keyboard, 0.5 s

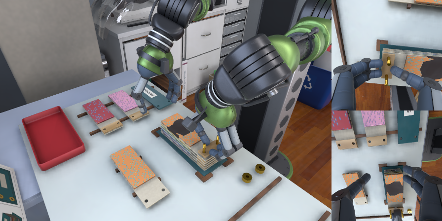R -31 344 497, 1 100 0, 81 0 59, 72, tips 0 -45 145, 12 44 147, -12 44 147. L 90 385 365, 2 100 -2, -60 3 80, 14, tips 0 16 129, 12 -16 130, -12 -16 130. Base. Camera 446, -2 60 80, 100 3 0

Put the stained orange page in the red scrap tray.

L> r1 x14
